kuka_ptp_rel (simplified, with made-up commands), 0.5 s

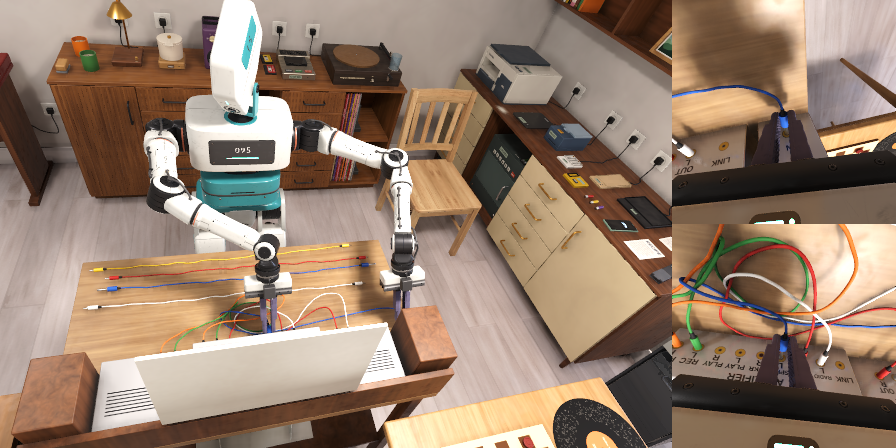R joints 97 -1 -110 65 -99 65 -108, 616 37 54, 42 0 -91, 0 100 0, 13. L joints 98 55 -111 72 85 -55 18, 640 451 55, 43 9 -90, 2 99 11, 13. Torso joints 304. Base. Camera 1222 -79 1151, -65 27 -71, 23 96 16

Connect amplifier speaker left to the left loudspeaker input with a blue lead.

R: PTP_REL {A1 -1.03, A2 -1.45, A3 0.33, A4 -4.58, A5 0.77, A6 -0.33, A7 -3.16}
R: GRIP(0.0)
L: PTP_REL {A1 -1.13, A2 -2.26, A3 0.83, A4 -3.94, A5 1.32, A6 0.09, A7 -1.94}
L: GRIP(0.0)
